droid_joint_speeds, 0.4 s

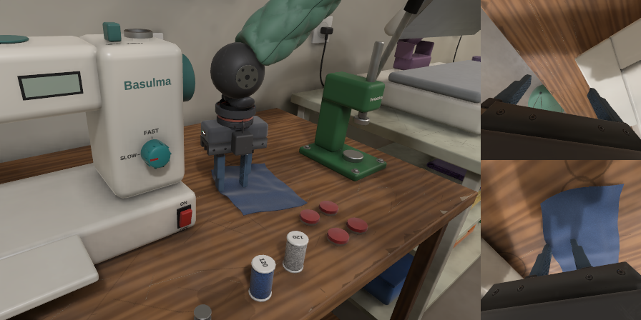R joints -9 123 -23 128 100 -45 88, 490 -566 20, 0 0 -100, -86 -51 0, 38. L joints 86 25 -81 100 87 -98 74, 751 -30 128, 0 0 -100, 0 -100 0, 110. Torso joints 537. Camera 420 -18 348, 9 -89 -45, -99 -13 6

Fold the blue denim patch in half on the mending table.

[-0.04, -0.02, 0.01, -0.01, -0.04, 0.01, 0.02, 0.66, 0.00, 0.00, 0.00, -0.01, 0.00, 0.00, 0.00, 0.00, -0.001]
